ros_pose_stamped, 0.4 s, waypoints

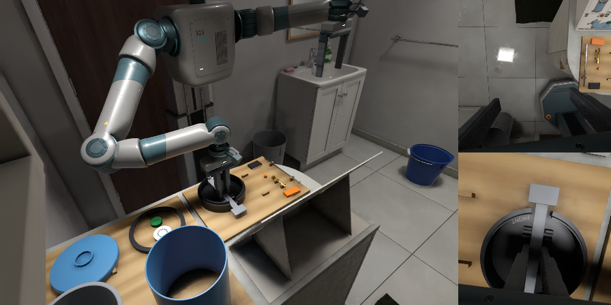R 435 -238 33, 0 0 -100, -14 -99 0, 20. L 495 269 378, 0 0 -100, 1 -100 0, 128. Base. Camera 968 -635 655, -64 53 -56, 66 75 -5
right_pose: {position: {x: 0.4345, y: -0.2382, z: 0.0330}, orientation: {x: -0.998, y: 0.069, z: -0.002, w: 0.000}}
right_gripper: {position: 0.0198}
left_pose: {position: {x: 0.4953, y: 0.2690, z: 0.3782}, orientation: {x: -1.000, y: -0.003, z: 0.001, w: 0.001}}
left_gripper: {position: 0.1280}
base: {forward: 0.0000, left: 0.0000, turn_left: 0.000}

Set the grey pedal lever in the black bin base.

right_pose: {position: {x: 0.4345, y: -0.2381, z: 0.0331}, orientation: {x: -0.998, y: 0.069, z: -0.002, w: 0.000}}
right_gripper: {position: 0.0393}
left_pose: {position: {x: 0.4952, y: 0.2693, z: 0.3781}, orientation: {x: -1.000, y: -0.003, z: 0.001, w: 0.001}}
base: {forward: 0.0000, left: 0.0001, turn_left: 0.000}
